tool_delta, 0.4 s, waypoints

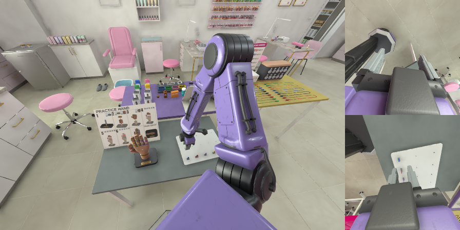R 86 635 372, 0 100 0, -23 0 97, 28. L -493 432 -191, 0 100 0, -75 0 66, 94. Head -42 45. Camera 801, 0 71 71, 100 0 0

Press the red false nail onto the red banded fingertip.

R421480593500499500500 L500500500500500500500
